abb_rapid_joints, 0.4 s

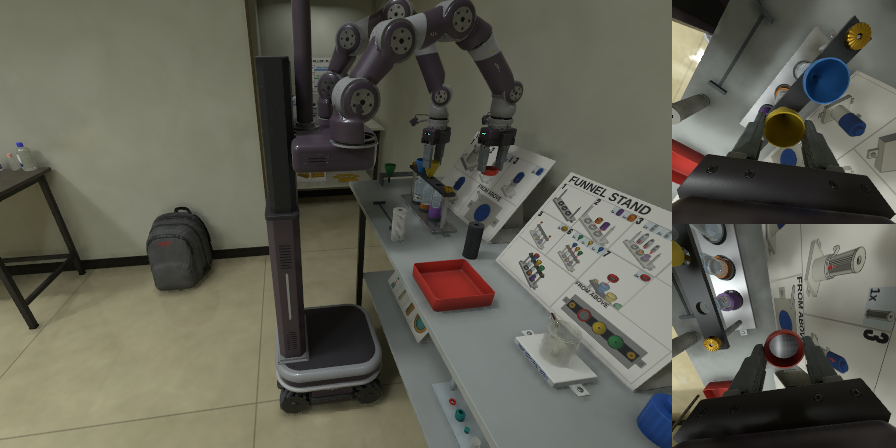R joints -7 35 26 75 0 44 92, 520 -130 217, 0 0 -100, 100 9 0, 52. L joints -30 23 32 96 0 28 -29, 384 2 197, 0 0 -100, 86 51 0, 50. Torso joints 830. Base. Camera -114 -1056 533, 13 88 -46, 99 -14 0
T_ROB_R: MoveAbsJ [-7.3,35.0,25.9,74.7,0.1,44.2,92.0], vmax, fine, tool0;
T_ROB_R: g_MoveTo 51.9;
T_ROB_L: MoveAbsJ [-30.1,23.2,31.8,96.5,-0.1,28.5,-29.5], vmax, fine, tool0;
T_ROB_L: g_MoveTo 50.2;
Set_torso [830.4];
Set_base [0.0,0.0,0.0];

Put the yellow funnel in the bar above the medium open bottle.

T_ROB_R: g_MoveTo 42.1;
T_ROB_L: MoveAbsJ [-30.0,24.5,32.4,95.9,-0.1,27.1,-29.6], vmax, fine, tool0;
T_ROB_L: g_MoveTo 41.3;
